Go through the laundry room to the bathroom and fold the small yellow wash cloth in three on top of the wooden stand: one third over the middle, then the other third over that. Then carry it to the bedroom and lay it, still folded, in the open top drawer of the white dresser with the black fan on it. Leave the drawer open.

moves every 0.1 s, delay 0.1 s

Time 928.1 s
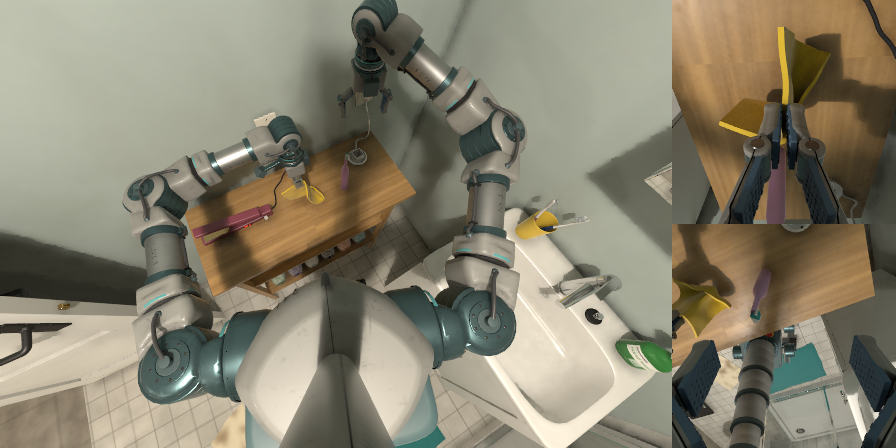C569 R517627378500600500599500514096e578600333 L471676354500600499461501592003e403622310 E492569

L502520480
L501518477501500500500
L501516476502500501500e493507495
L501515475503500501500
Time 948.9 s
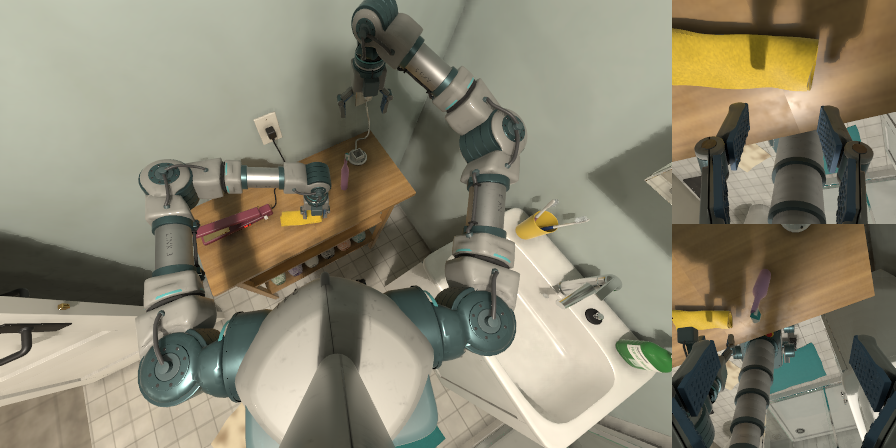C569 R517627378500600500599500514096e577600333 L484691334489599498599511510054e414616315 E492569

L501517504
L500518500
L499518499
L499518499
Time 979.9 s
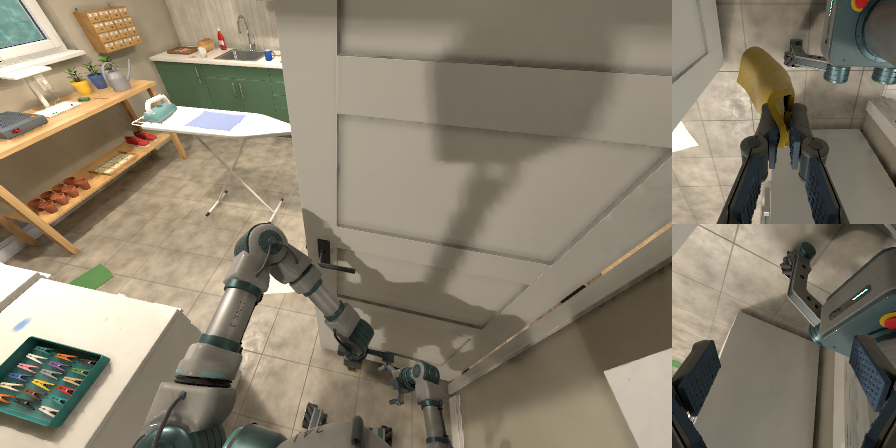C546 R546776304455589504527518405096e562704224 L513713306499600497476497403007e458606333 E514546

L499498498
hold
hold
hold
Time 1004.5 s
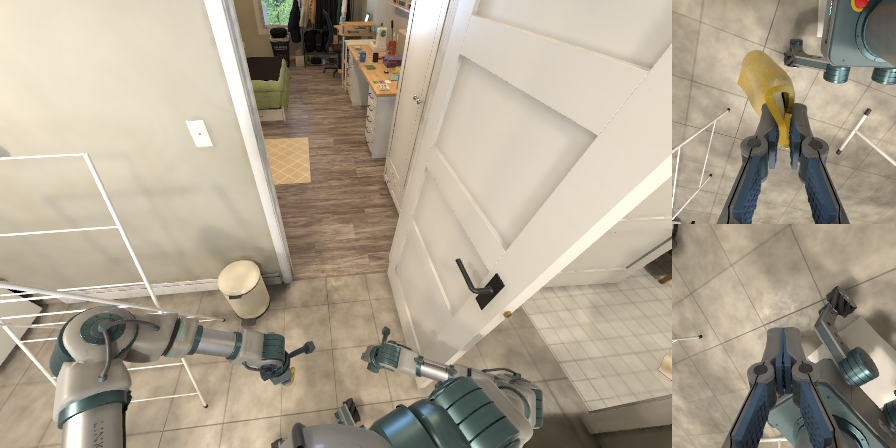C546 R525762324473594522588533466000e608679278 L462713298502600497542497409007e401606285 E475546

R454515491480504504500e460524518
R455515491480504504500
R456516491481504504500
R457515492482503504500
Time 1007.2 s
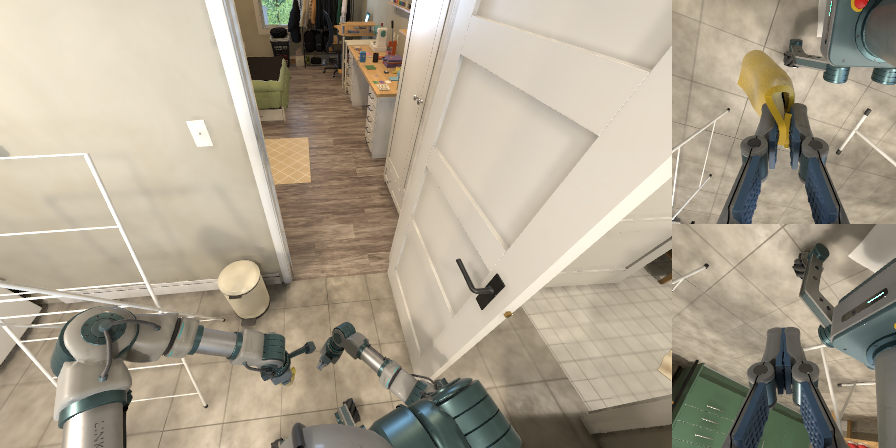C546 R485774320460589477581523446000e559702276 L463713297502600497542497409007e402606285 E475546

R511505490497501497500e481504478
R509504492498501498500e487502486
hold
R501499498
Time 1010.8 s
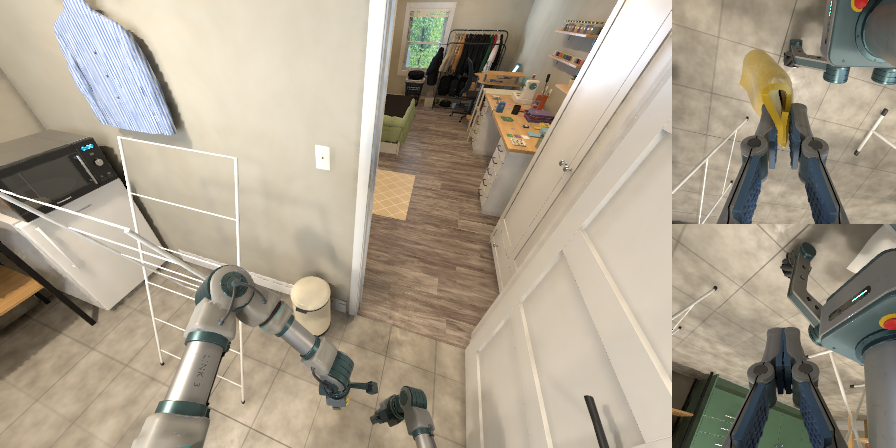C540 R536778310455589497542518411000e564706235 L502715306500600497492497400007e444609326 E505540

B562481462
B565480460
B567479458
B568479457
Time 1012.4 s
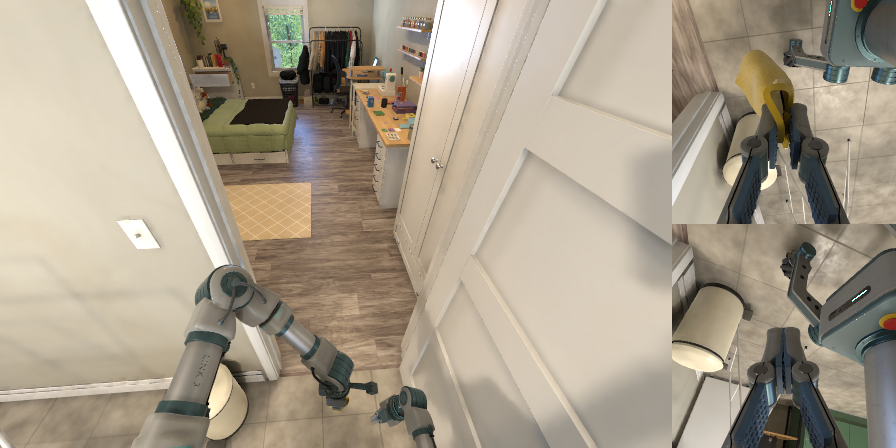C540 R534778308455589497542518411000e562706233 L501715305500600496492496400007e442608324 E505540

B505501499
B511501500
B520501500
B527500499
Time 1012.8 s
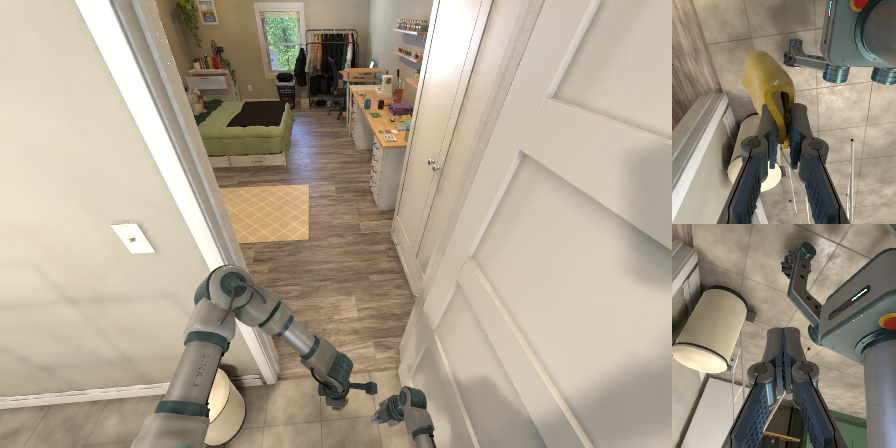C540 R534778310455589497542519411000e562706236 L501715307500600497492497400007e442608327 E505540

B535501499
B542501499
B548501498
B553501498
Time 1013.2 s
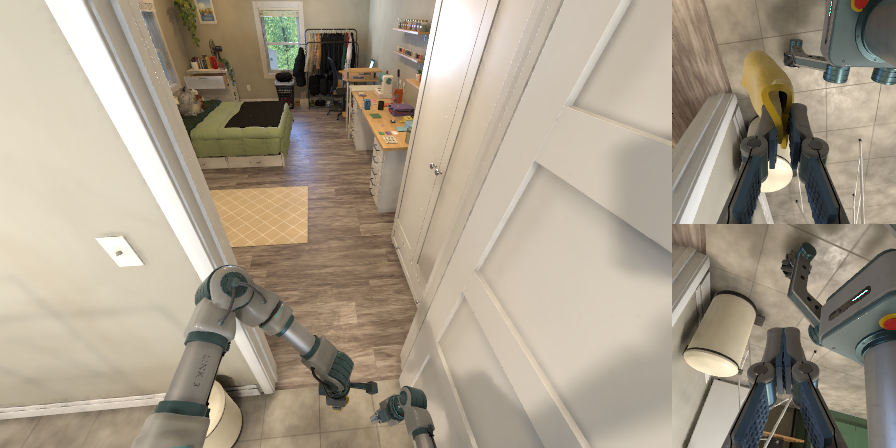C540 R534778310455589497542519411000e562706235 L501715306500600497492497400007e442609326 E505540

B558502498
B563502497
B567502497
B570502498
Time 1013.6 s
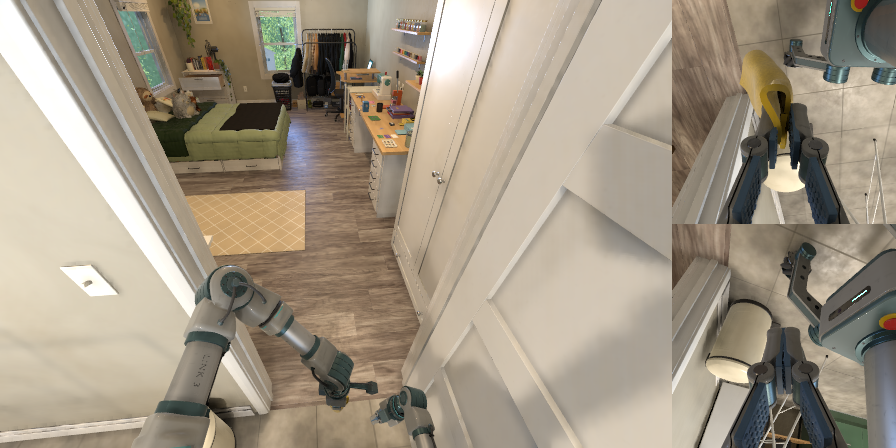C540 R534778310455589497542518411000e562706235 L501715306500600497492497400007e442609326 E505540

B571502498
B572502497
B573502497
B573502497
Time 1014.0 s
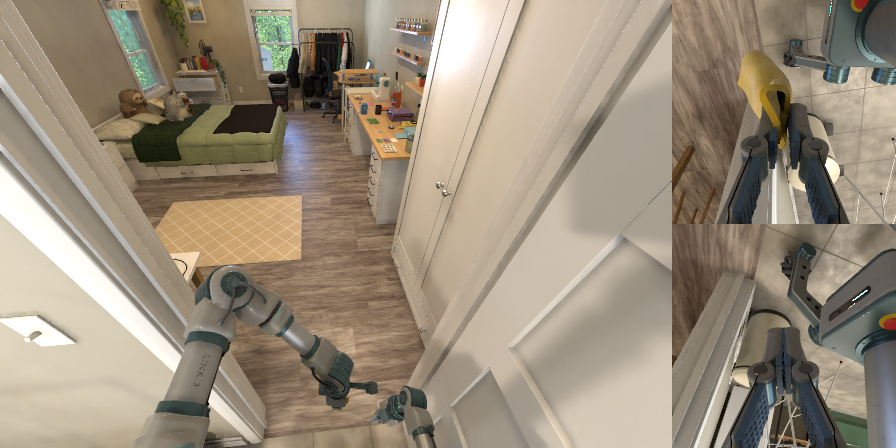C540 R535778309455589497542518411000e562706234 L501715306500600497492497400007e442609325 E505540

B571502497
B568502498
B565502498
B561501498
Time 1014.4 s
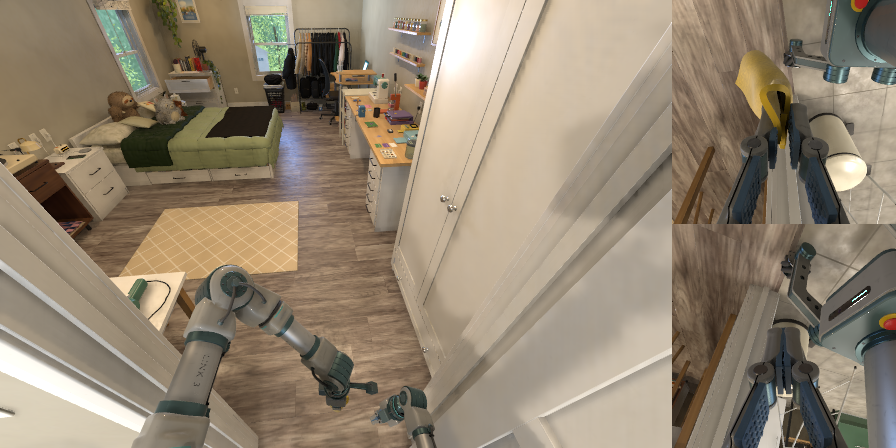C540 R534778309455589497542518411000e562706234 L501715306500600497492497400007e442608325 E505540

B557501498
B552501498
B546502498
B539501498
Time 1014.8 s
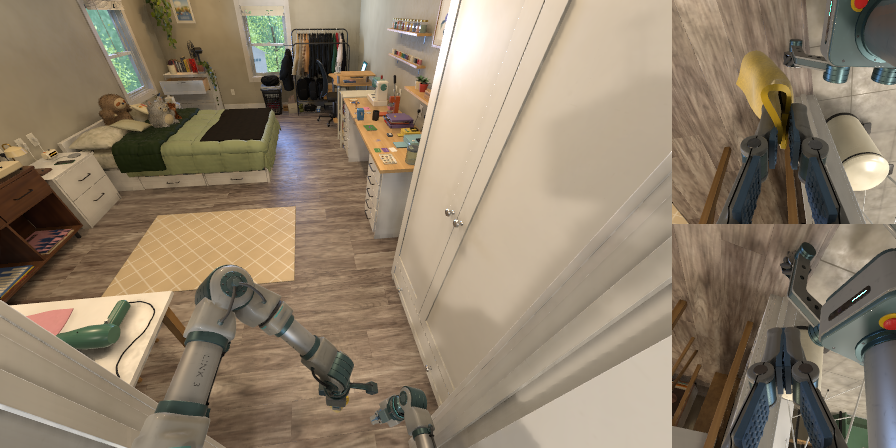C540 R534778309455589497542518411000e562706234 L501715305500600497492497400007e442608325 E505540

B532501499
B525501499
B518501499
B510500500
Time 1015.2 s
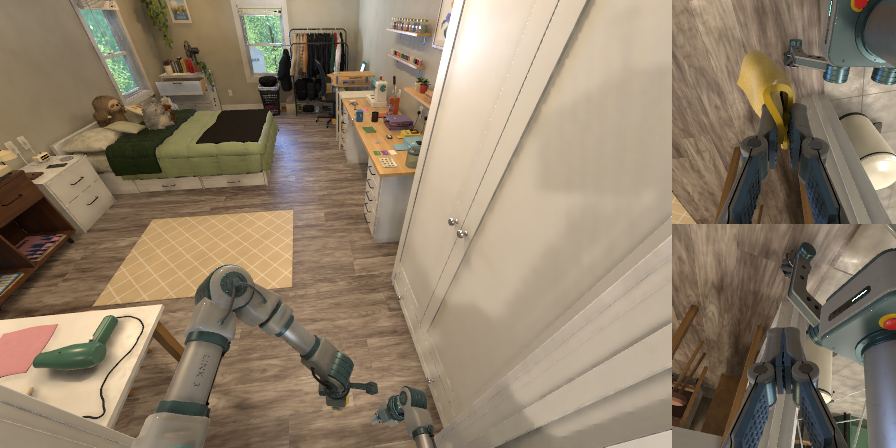C540 R534778309455589497542518411000e562706233 L501715305500600496492497400007e442608324 E505540

hold
B503500500
B508501500
B514502501
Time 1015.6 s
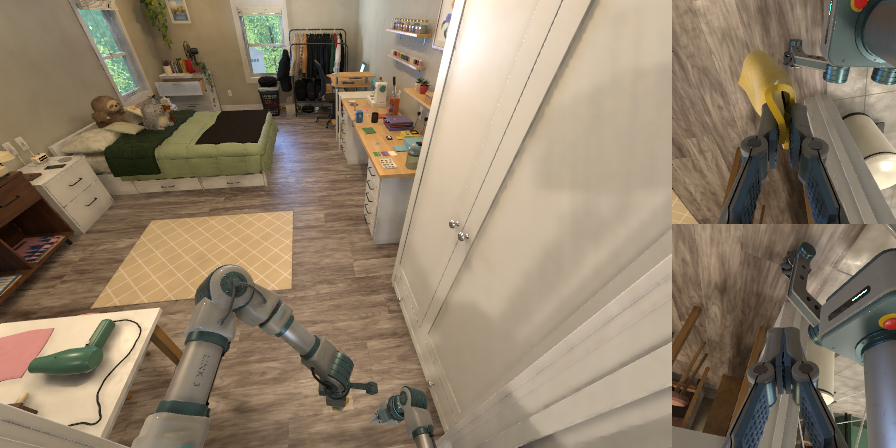C540 R535778309455589497542518411000e562706235 L501715306500600497492497400007e442608326 E505540

B519503501
B523503502
B528503502
B533504502
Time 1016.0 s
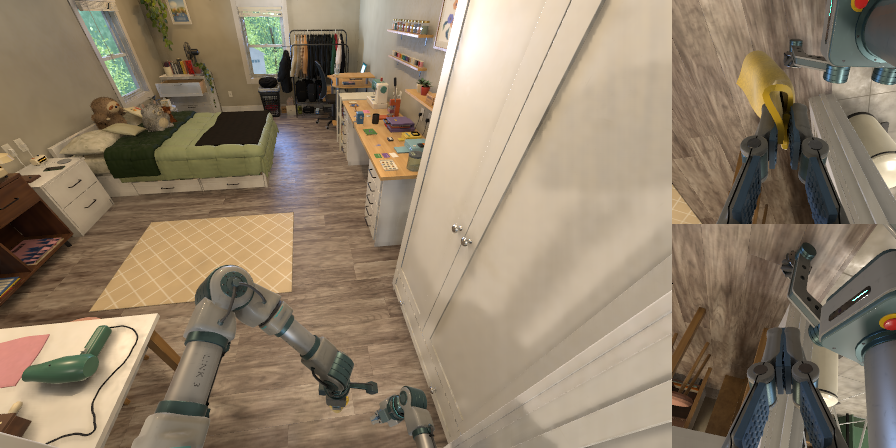C540 R534778309455589497542518411000e562706235 L501715306500600497492497400007e442609325 E505540

B538505502
B541505503
B545505503
B549506503
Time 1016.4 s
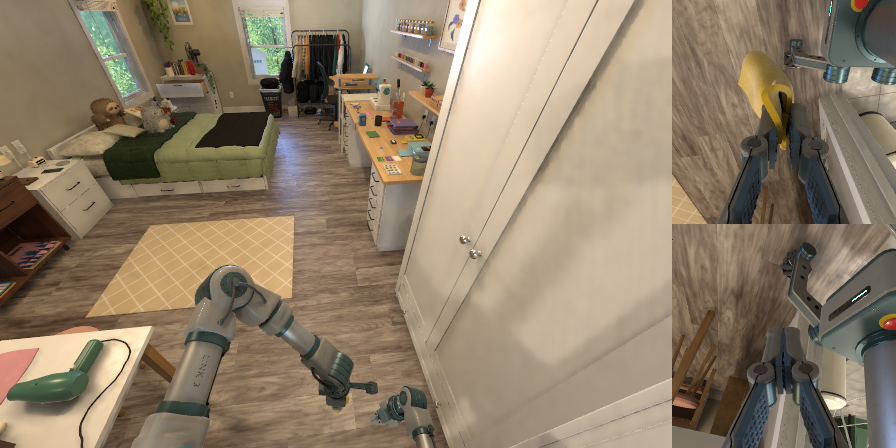C540 R534778309455589497542518411000e562706235 L501715306500600497492497400007e442609325 E505540

B554507504
B557507504
B560507504
B563508504
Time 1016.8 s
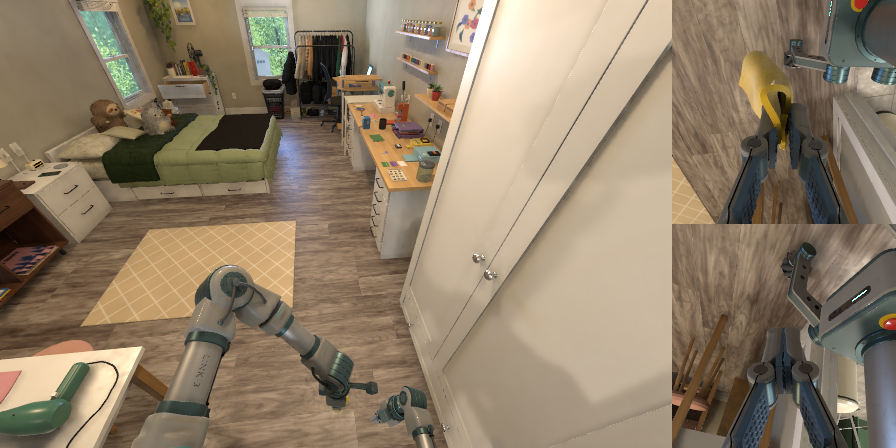C540 R534778309455589497542518411000e562706235 L501715306500600497492497400007e442609326 E505540

B565508504
B568508504
B570509505
B571509505
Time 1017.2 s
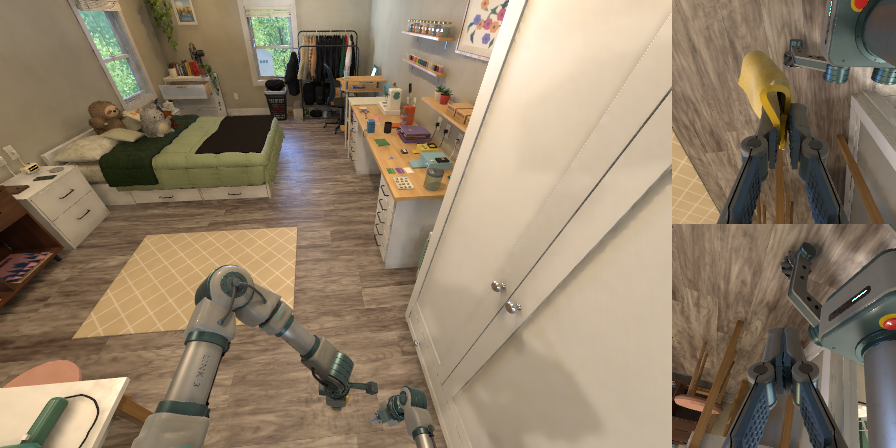C540 R534778309455589497542518411000e562706235 L501715306500600497492497400007e442609326 E505540

B573509505
B574509505
B575510505
B576510505
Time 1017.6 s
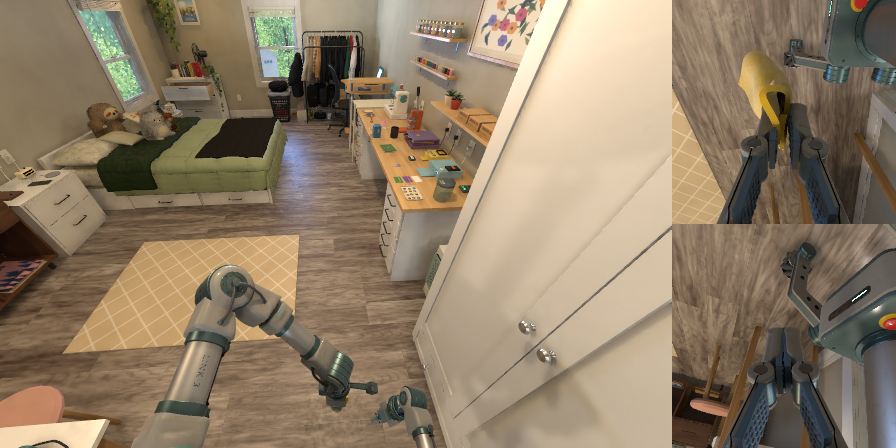C540 R534778309455589497542518411000e562706234 L501715306500600497491497400007e442608325 E505540

B576509505
B575509505
B574509505
B574509505
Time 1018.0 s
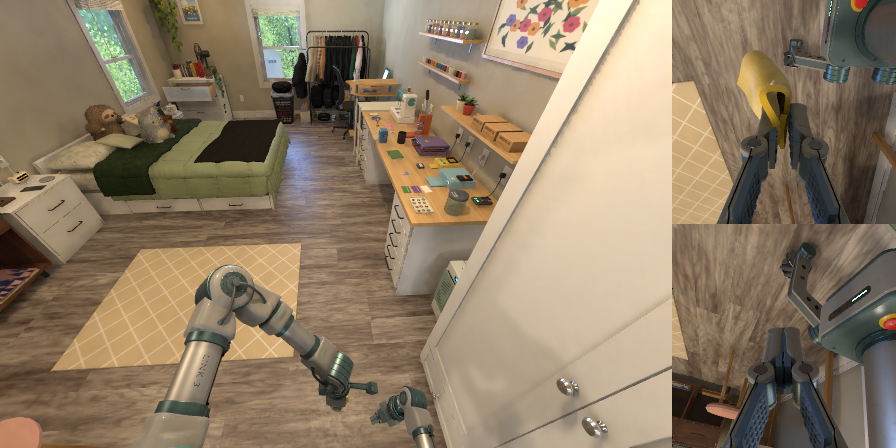C540 R535778309455589497542518411000e562706234 L501715306500600497491497400007e442608325 E505540

B573509504
B571509504
B570509505
B567509505
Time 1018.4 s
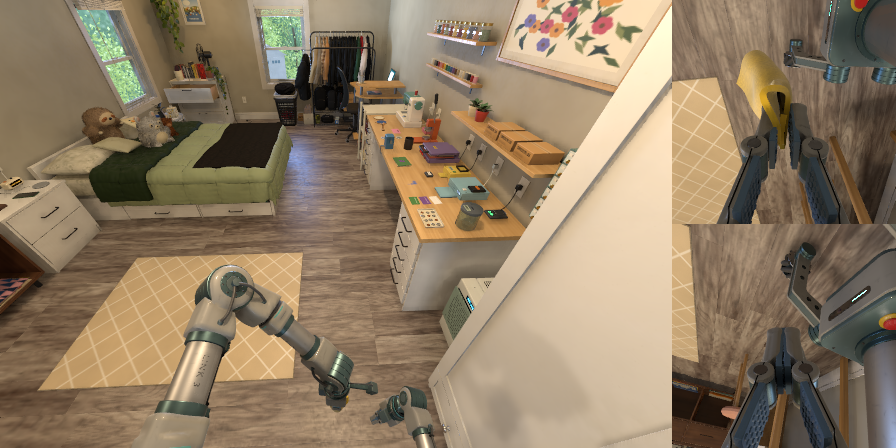C540 R534778309455589497542518411000e562706234 L501715306500600497491497400007e442608325 E505540

B565508504
B562508504
B559507504
B556507504
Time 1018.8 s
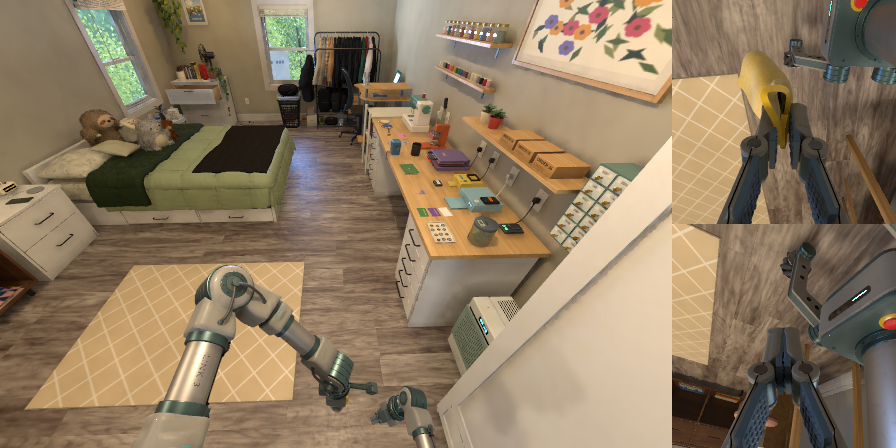C540 R535778309455589497542518411000e562706234 L501715306500600497491497400007e442608325 E505540

B553506503
B549506503
B545506503
B541505503
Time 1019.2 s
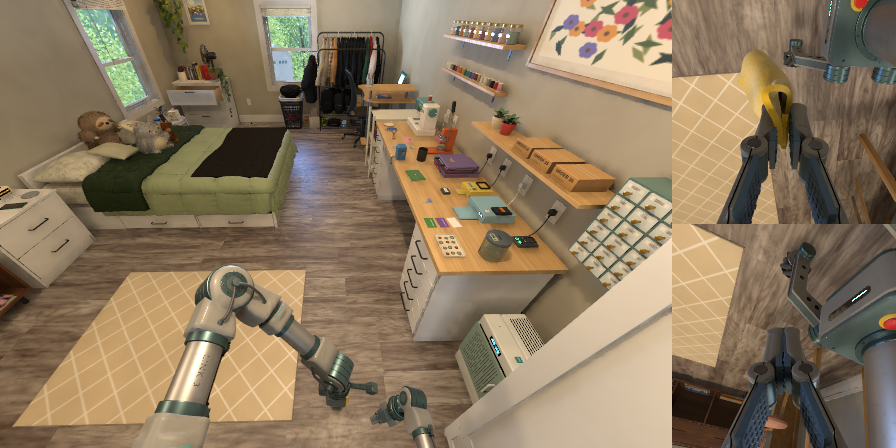C540 R535778309455589497542518411000e562706234 L501715305500600497491497400007e442608325 E505540

B536504502
B532504502
B527504502
B523503502
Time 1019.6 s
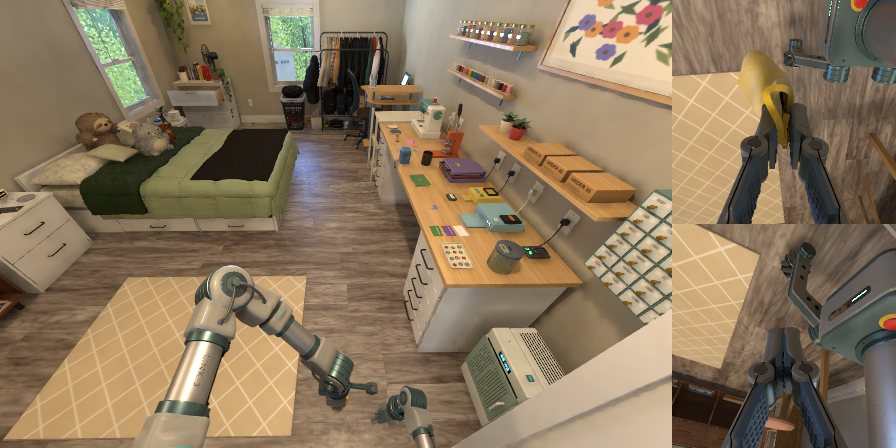C540 R535778309455589497542518411000e562706234 L501715305500600497491497400007e442608325 E505540

B518502501
B513501501
B508501500
hold
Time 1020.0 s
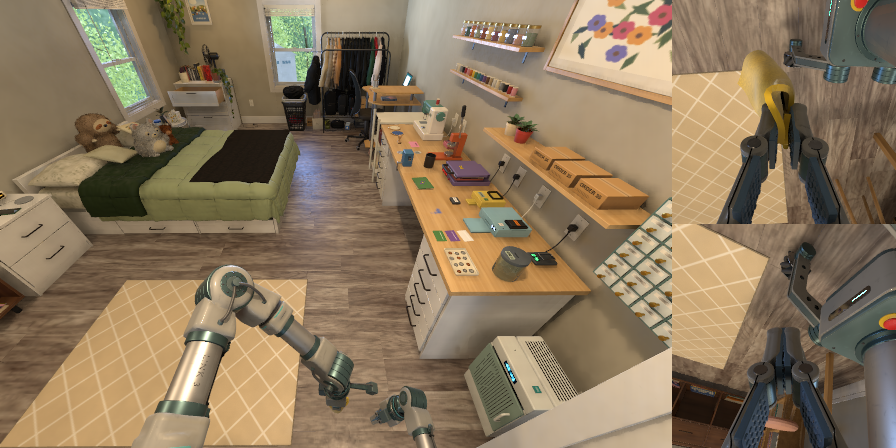C540 R535778309455589497542518411000e563706233 L501715305500600496491497400007e443608324 E505540

B502500500
B504500501
B508500500
L500499501500499500500 B512500500
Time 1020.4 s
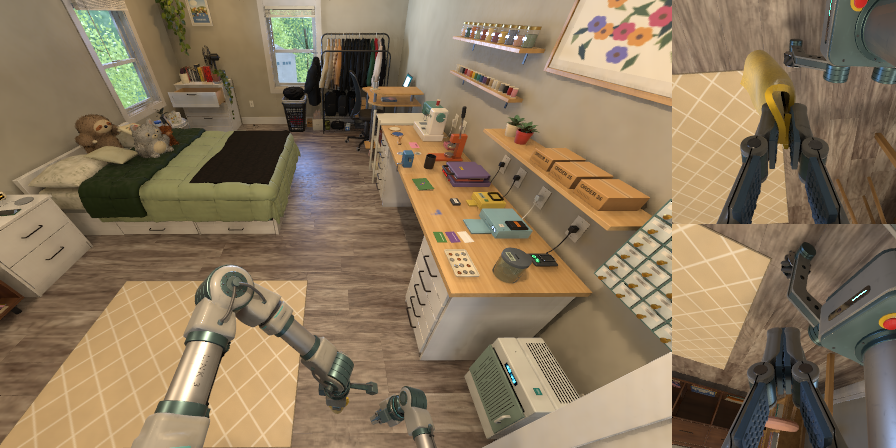C540 R535778310455589497542518411000e562706235 L501715306500600497491497400007e443608326 E505540

B516500500
B519501501
B523501501
L499499499 B526501500
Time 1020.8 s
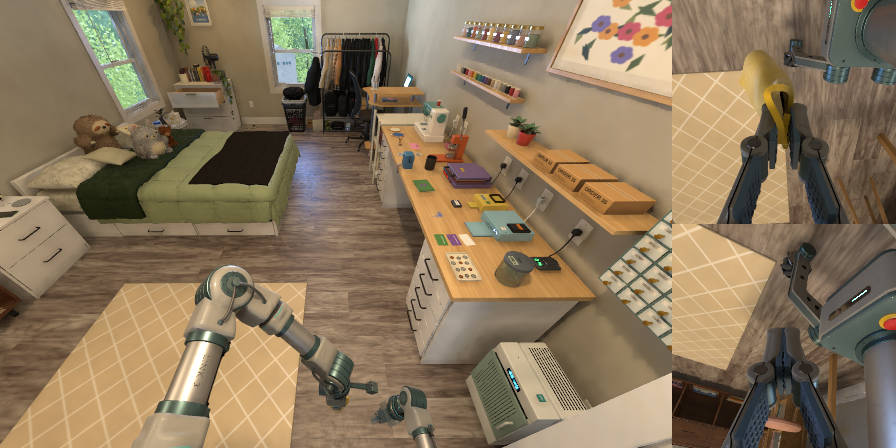C540 R534778309455589497542518411000e562706235 L501715306500600497492497400007e442608325 E505540

B530501500
B533501501
B536500501
B539500501
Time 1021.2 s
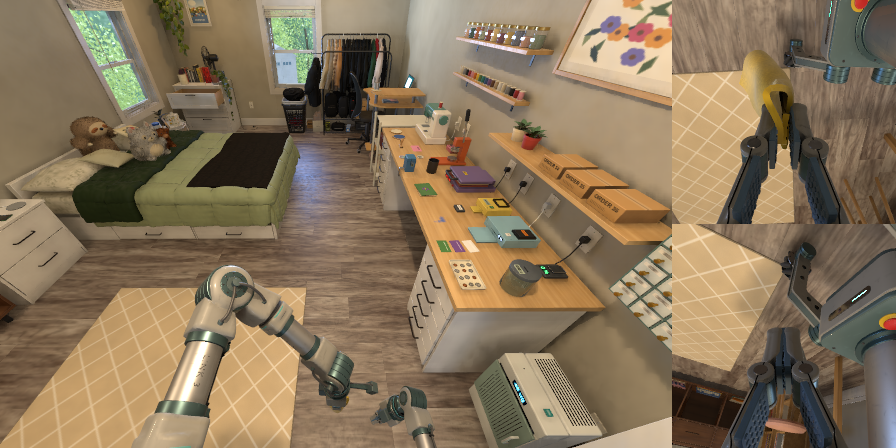C540 R535778310455589497542518411000e562706235 L501715306500600497492497400007e442609326 E505540

B542501501
B545501501
B548501501
B551501501
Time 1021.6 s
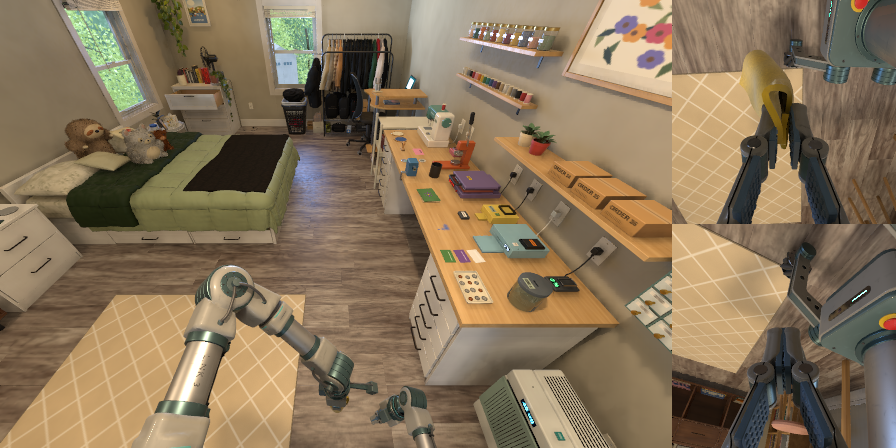C540 R534778309455589497542518411000e562706235 L501715306500600497492497400007e442609325 E505540

B554502501
B556502501
B559501501
B561501501
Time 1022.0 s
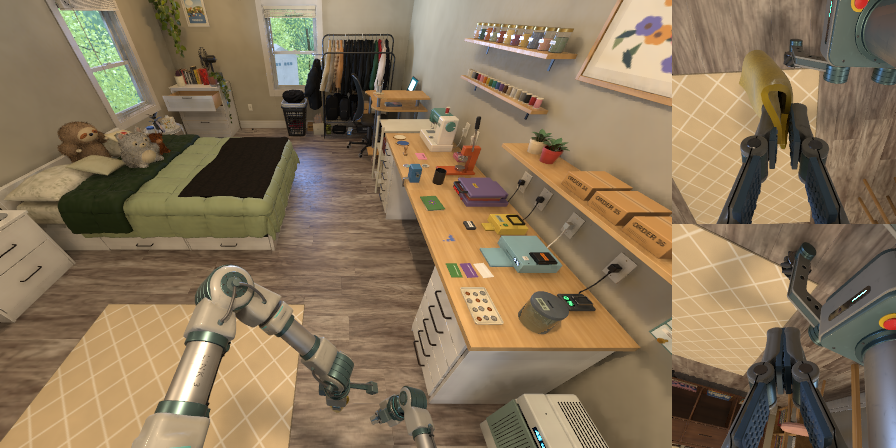C540 R534778309455589497542518411000e562706235 L501715306500600497492497400007e442609325 E505540

B563501501
B565502501
B567502501
B569502501
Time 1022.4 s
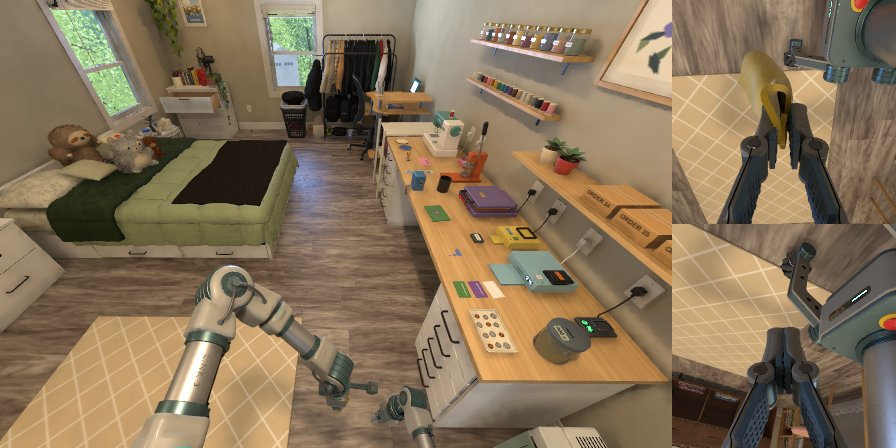C540 R534778309455589497542518411000e562706235 L501715306500600497492497400007e442608325 E505540

B570501502
B572502502
B573502501
B575502501
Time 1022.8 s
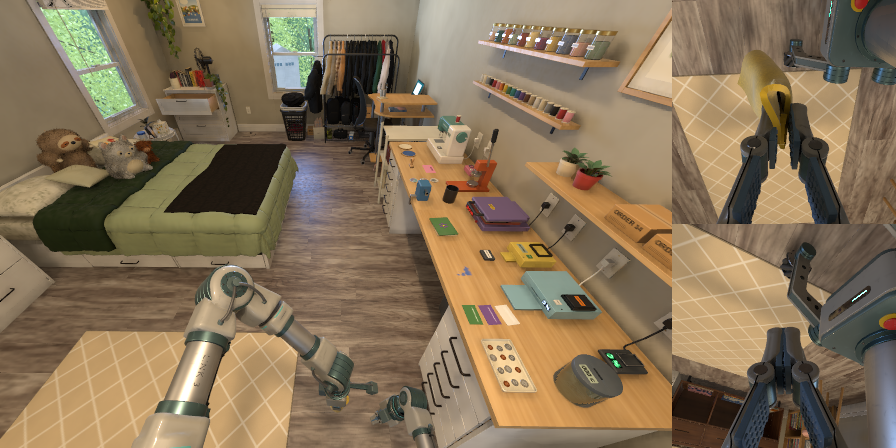C540 R535778309455589497542518411000e562706234 L501715306500600497492497400007e442608325 E505540

B575501502
B576502502
B576502501
B577502501
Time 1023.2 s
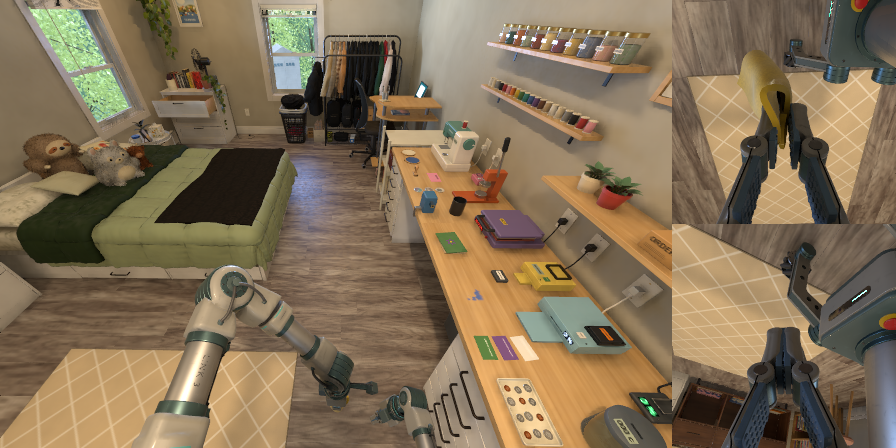C540 R534778309455589497542518411000e562706234 L501715306500600497492497400007e442608325 E505540

B577502502
B578502502
B578501501
B577501501
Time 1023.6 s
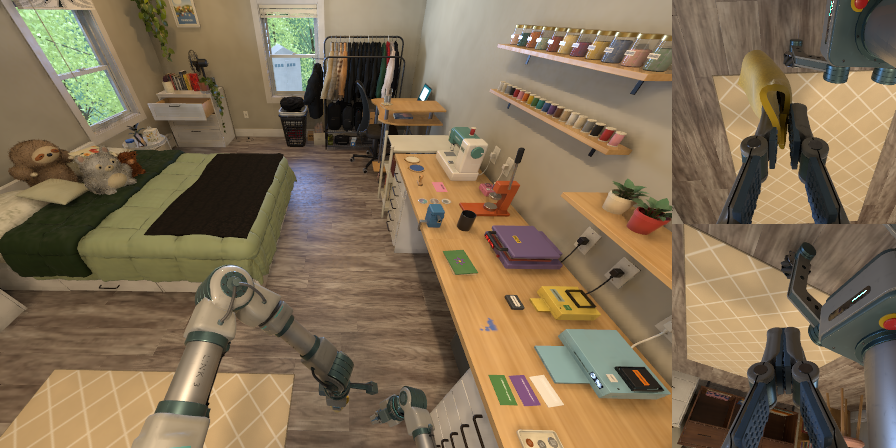C540 R534778309455589497542518411000e562706234 L501715306500600497492497400007e442608325 E505540

B577502502
B577502502
B576502501
B574502501
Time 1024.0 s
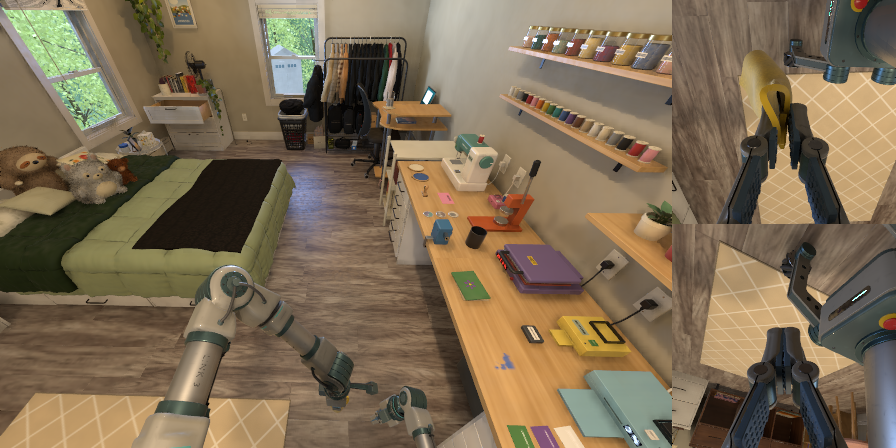C540 R534778309455589497542518411000e562706234 L501715306500600497492497400007e442608325 E505540

B573502501
B573502502
B572502502
B570501501
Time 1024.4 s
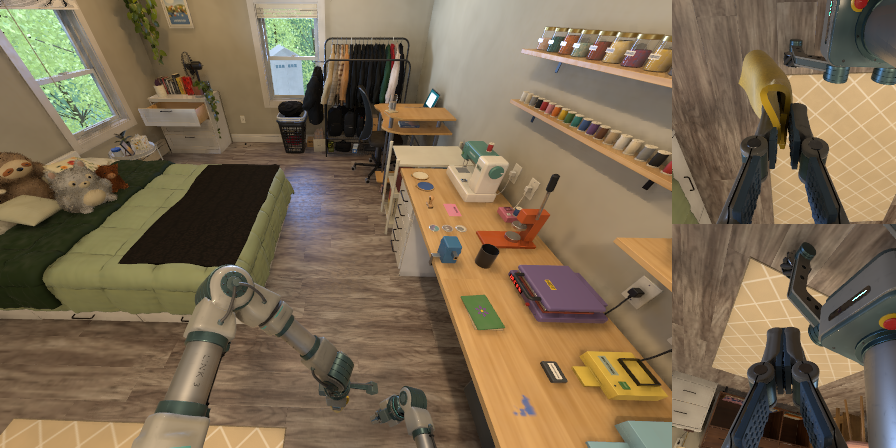C540 R534778309455589497542518411000e562706234 L501715306500600497492497400007e442608325 E505540

B568501501
B566502501
B565502501
B563501501
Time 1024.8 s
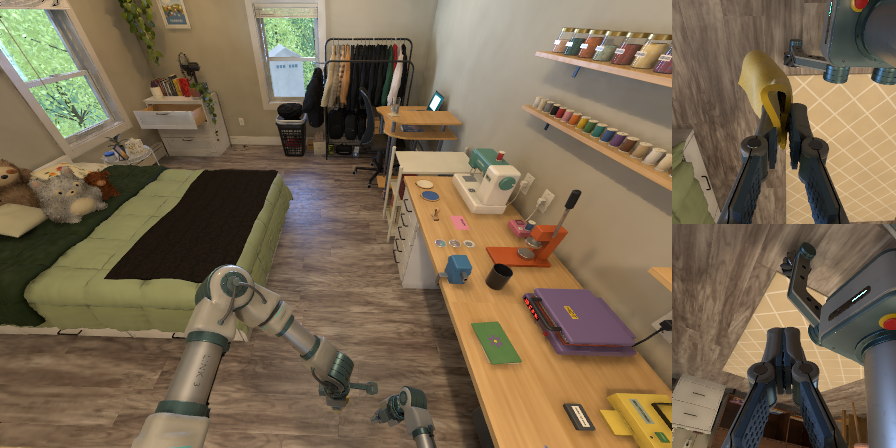C540 R534778309455589497542518411000e562706234 L501715306500600497492497400007e442608325 E505540

B560501502
B557502502
B555502501
B553501501
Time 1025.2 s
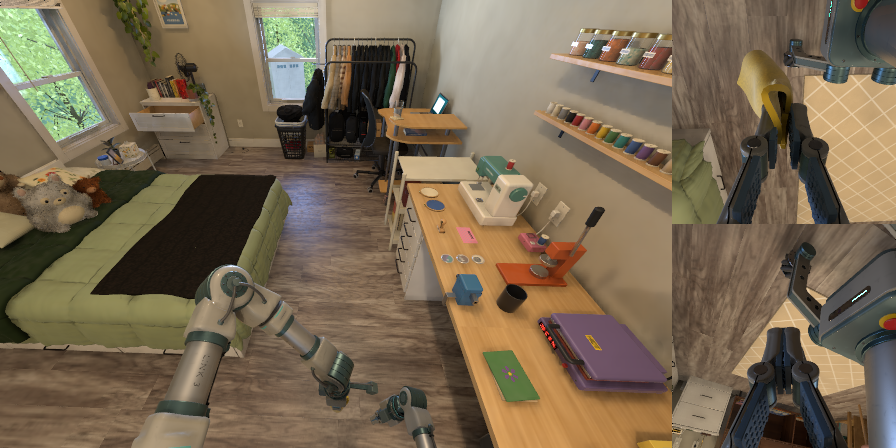C540 R534778309455589497542518411000e562706234 L501715305500600497492497400007e442608325 E505540

B550501501
B548501501
B545501500
B542501501
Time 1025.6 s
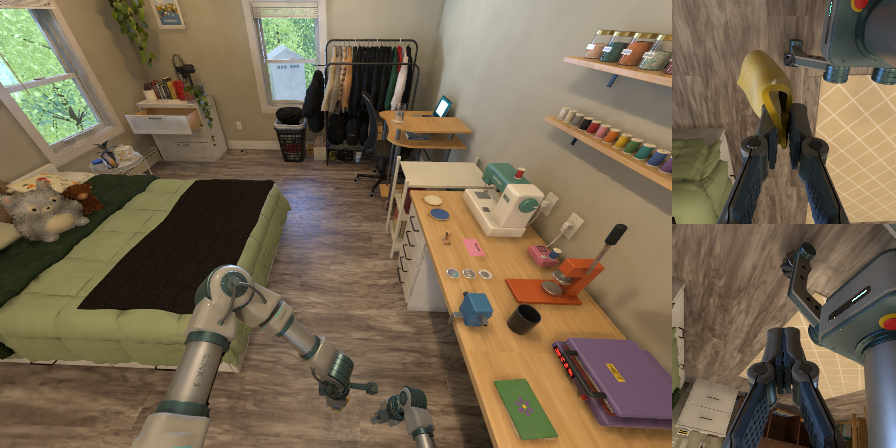C540 R534778309455589497542518411000e562706234 L501715306500600497492497400007e442608325 E505540

B538501501
B535501501
B532501500
B529500500
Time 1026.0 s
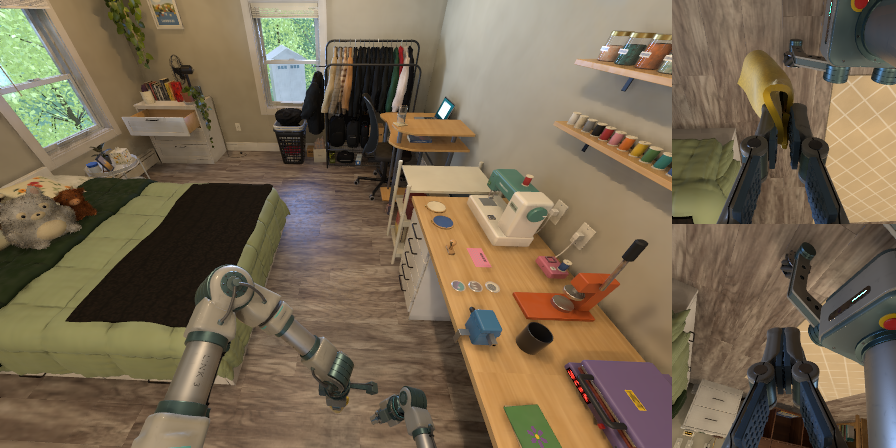C540 R534778309455589497542518411000e562706234 L501715306500600497492497400007e442608325 E505540

B525500501
B521500501
B518501500
B515501500
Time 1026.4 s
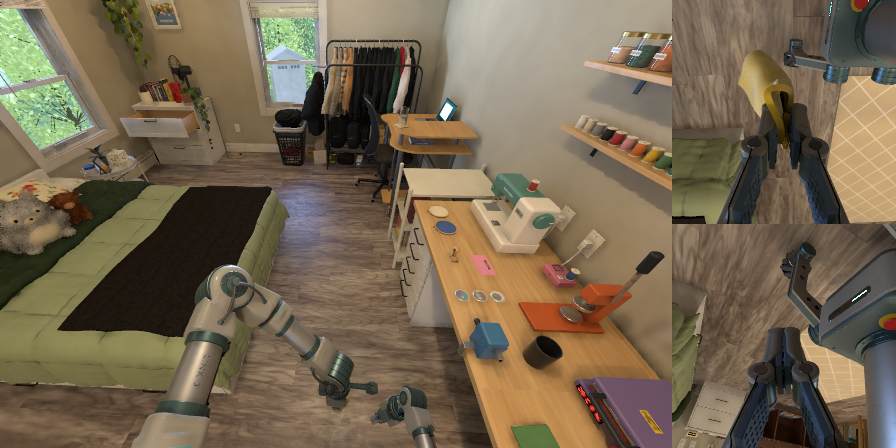C540 R534778309455589497542518411000e562706234 L501715305500600497492497400007e442608325 E505540

B511500500
B508500500
hold
B502500500
